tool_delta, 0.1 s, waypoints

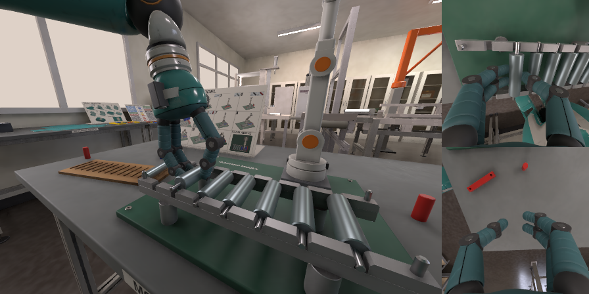R 395 -29 122, 0 100 0, 48 0 88, 24, tips 0 -21 145, 12 20 146, -12 19 146. L -40 98 219, 21 97 -11, 86 -24 -46, 16, tips 0 17 144, 12 -16 146, -12 -16 146. Base. Head -2 15. Camera 164, 0 26 97, 100 0 0

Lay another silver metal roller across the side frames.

R501500500500500500501t500500500i500500500m500501500 L500498507500500500485t500484493i500514495m500513495 B500500500
